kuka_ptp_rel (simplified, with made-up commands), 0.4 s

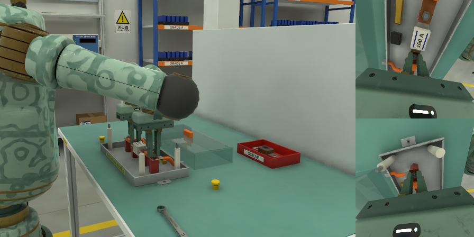R joints 81 36 -86 118 110 -111 28, 407 -118 70, 0 0 -100, -100 1 0, 12. L joints 82 20 -87 109 111 -114 -144, 407 36 68, 0 1 -100, -100 0 0, 12. Torso joints 285. Base. Camera 25 -1007 392, 45 87 -22, 89 -46 0

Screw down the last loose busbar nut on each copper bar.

R: PTP_REL {A1 0.01, A2 -0.01, A3 -0.01, A4 -0.12, A5 0.00, A6 0.09, A7 0.19}
R: GRIP(26.0)
L: PTP_REL {A1 -0.05, A2 0.03, A3 0.07, A4 -0.08, A5 0.06, A6 0.02, A7 -0.29}
L: GRIP(27.1)
